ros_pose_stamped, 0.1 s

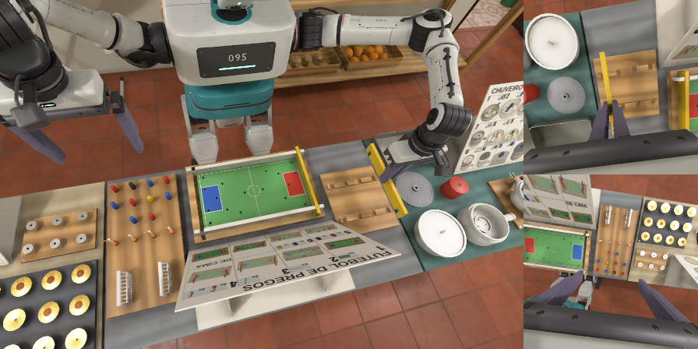R 404 -314 292, 0 0 -100, 0 -100 0, 128. L 490 372 83, 1 1 -100, 0 -100 -1, 9. Base. Camera 732 -116 747, -43 18 -89, 23 97 8
right_pose: {position: {x: 0.4039, y: -0.3142, z: 0.2921}, orientation: {x: -1.000, y: 0.001, z: 0.000, w: 0.001}}
right_gripper: {position: 0.1280}
left_pose: {position: {x: 0.4897, y: 0.3719, z: 0.0826}, orientation: {x: -1.000, y: 0.002, z: -0.005, w: 0.003}}
left_gripper: {position: 0.0091}
base: {forward: 0.0000, left: 0.0000, turn_left: 0.000}

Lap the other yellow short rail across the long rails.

right_pose: {position: {x: 0.4038, y: -0.3139, z: 0.2923}, orientation: {x: -1.000, y: 0.001, z: 0.000, w: 0.001}}
left_pose: {position: {x: 0.4578, y: 0.3449, z: 0.0886}, orientation: {x: -1.000, y: 0.002, z: -0.002, w: 0.002}}
left_gripper: {position: 0.0001}
